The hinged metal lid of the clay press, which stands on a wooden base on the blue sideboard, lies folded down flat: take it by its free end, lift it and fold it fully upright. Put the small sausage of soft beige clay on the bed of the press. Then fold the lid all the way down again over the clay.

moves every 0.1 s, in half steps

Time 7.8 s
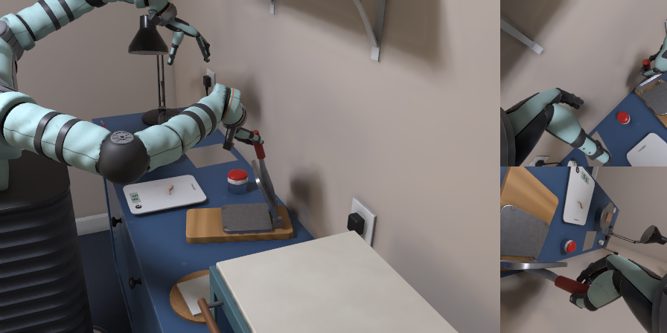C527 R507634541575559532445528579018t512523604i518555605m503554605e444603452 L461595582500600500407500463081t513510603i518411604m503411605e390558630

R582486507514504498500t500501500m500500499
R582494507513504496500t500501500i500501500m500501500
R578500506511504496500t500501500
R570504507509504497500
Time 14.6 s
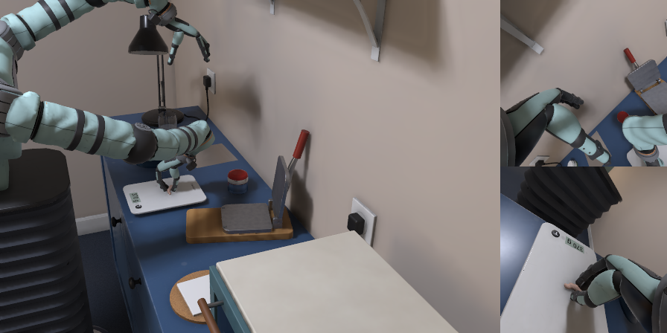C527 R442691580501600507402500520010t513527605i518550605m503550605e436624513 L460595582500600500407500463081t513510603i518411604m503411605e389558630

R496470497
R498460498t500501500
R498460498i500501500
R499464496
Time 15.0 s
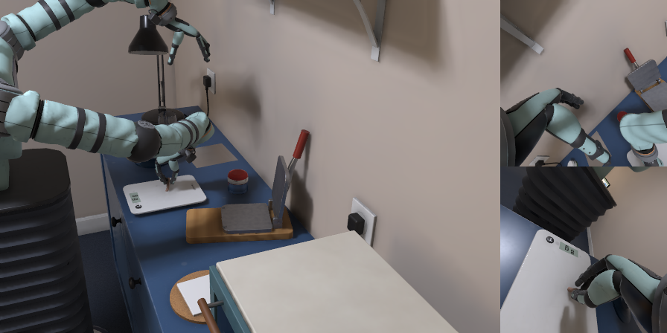C527 R442684580502600508402500520007t513529604i518548605m503549605e439621510 L461595582500600500407500463081t513510603i518411604m503411605e389558630

R496470497
R498482498
hold
hold
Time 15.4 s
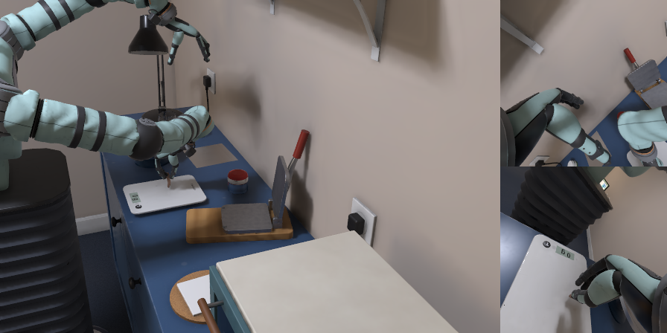C527 R442680579501600507402500520007t513529604i518549605m503549605e440619509 L460595582500600500407500463081t513510603i518411604m503411605e389558630

hold
hold
hold
hold
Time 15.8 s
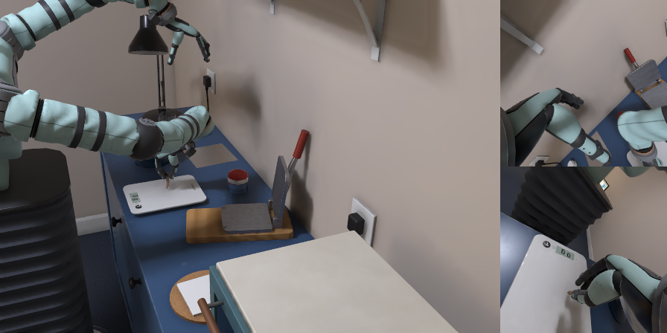C527 R442680579501600507402500520007t513529604i518549605m503549605e440619509 L460595582500600500407500463081t513510603i518411604m503411605e389558630

hold
hold
hold
hold
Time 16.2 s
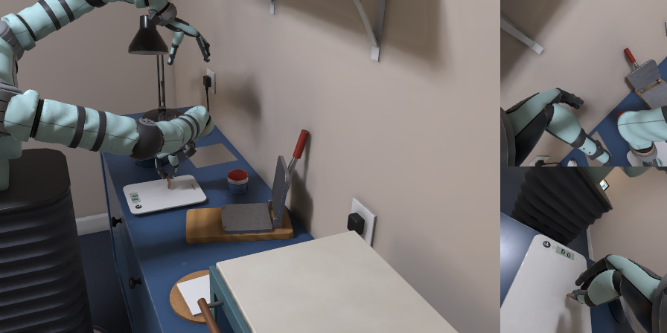C527 R442680579501600507402500520007t513529604i518549605m503549605e440619509 L460595582500600500407500463081t513510603i518411604m503411605e389558630

hold
hold
hold
hold
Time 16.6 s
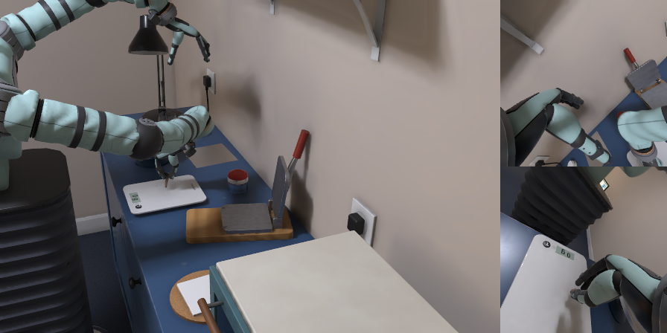C527 R442680579501600507402500520007t513529604i518549605m503549605e440619509 L460595582500600500407500463081t513510603i518411604m503411605e389558630

hold
hold
hold
hold
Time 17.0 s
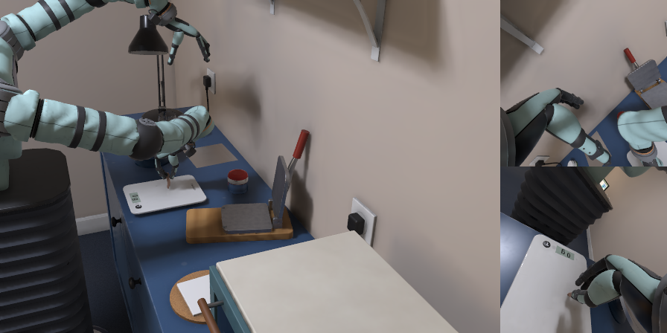C527 R442680579501600507402500520007t513529604i518549605m503549605e440619509 L460595582500600500407500463081t513510603i518411604m503411605e389558630

hold
hold
hold
hold
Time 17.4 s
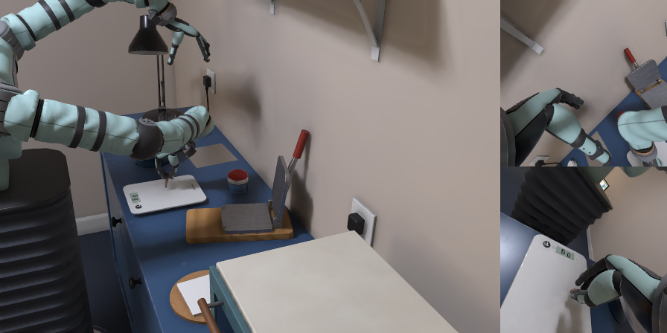C527 R442680579501600507402500520007t513529604i518549605m503549605e440619509 L460595582500600500407500463081t513510603i518411604m503411605e389558630

hold
hold
hold
hold
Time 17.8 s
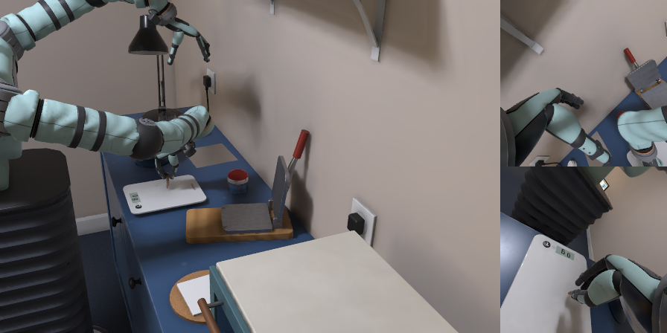C527 R442680579501600507402500520007t513529604i518549605m503549605e440619509 L460595582500600500407500463081t513510603i518411604m503411605e389558630

hold
hold
hold
hold
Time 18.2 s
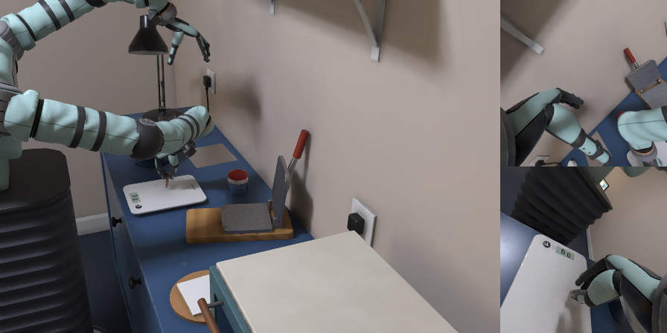C527 R442680579501600507402500520007t513529604i518549605m503549605e440619509 L460595582500600500407500463081t513510603i518411604m503411605e389558630

hold
hold
hold
R510478489502506500500e512486486
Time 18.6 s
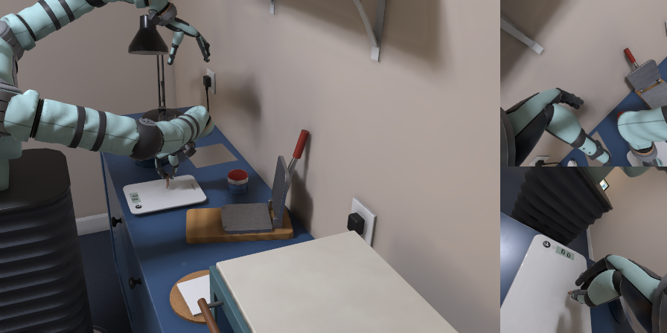C527 R442680579501600507402500520007t513529604i518549605m503549605e440619509 L460595582500600500407500463081t513510603i518411604m503411605e389558630

R523462481500514500500
R530462476500518500500
R533468473500518500500
R539478468500522500500
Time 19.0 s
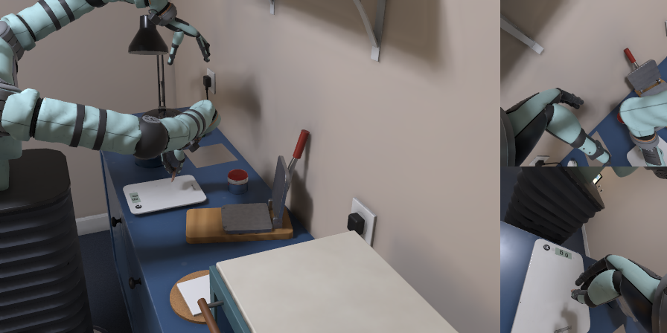C527 R449673575502600508405500531007t513529604i518549605m503549605e445615501 L461595582500600500407500463081t513510603i518411604m503411605e389558630

R546488465500530500500
R553494462500534500500
R559498457500536500500
R562498455500538500500
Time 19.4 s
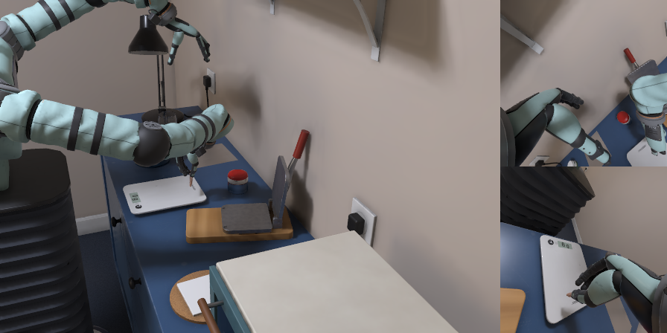C527 R461672566504600507416500554007t513529604i518549605m503549605e447614490 L461595582500600500407500463081t513510603i518411604m503411605e389558630

R560498455500538500500
R559498457500536500500e506492464
R559500457500536500500e503492468
R561498457500538500500
